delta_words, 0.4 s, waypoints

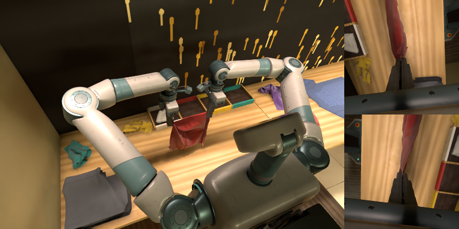R 180 794 735, -5 100 -5, -34 3 94, 2. L -19 778 669, 0 100 0, 30 0 -96, 2. Base. Camera 1097, -1 73 68, 100 1 0

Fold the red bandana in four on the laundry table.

R right 2 up 8 away 4 tipaway 3 tipright 3 close 2 L down 8 ccw 1 close 2 B500500500
